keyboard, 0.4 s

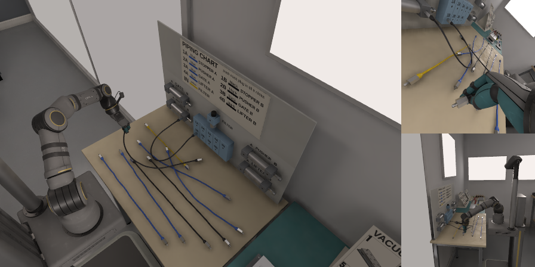R -351 989 881, 1 99 13, 64 9 -77, 0, tips -1 47 98, 18 37 103, 4 41 104. Base. Camera 1058, 0 75 66, 100 -1 0

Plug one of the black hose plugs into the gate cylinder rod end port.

> a5 f24 s4 k1 thumb 0 2 -2 index 0 -2 -1 middle 0 -2 -1
